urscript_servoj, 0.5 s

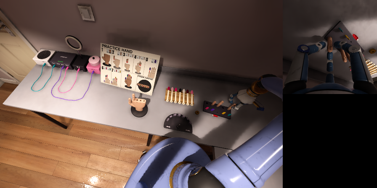R joints 26 63 25 69 -27 54 -114, 630 -122 85, 0 0 -100, -46 89 0, 27, tips 0 -21 146, 19 10 147, -19 11 147. Torso joints 597. Base. Head 33 59. Camera -3 188 825, 43 28 -86, 55 -84 0
servoj([0.4513, 1.0931, 0.4343, 1.2118, -0.4778, 0.9369, -1.9952])
rq_move(207)
set_thumb([0.000, -0.021, 0.146])
set_index([0.019, 0.010, 0.147])
set_middle([-0.019, 0.011, 0.147])
set_torso([0.597])
set_base([0.000, 0.000, 0.0000])
set_head([0.5764, 1.0317])

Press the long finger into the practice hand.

servoj([0.4485, 1.1019, 0.4305, 1.2113, -0.4809, 0.9257, -1.9919])
rq_move(223)
set_thumb([0.000, -0.017, 0.146])
set_index([0.014, 0.008, 0.147])
set_middle([-0.015, 0.008, 0.147])
set_base([0.000, 0.000, -0.0003])
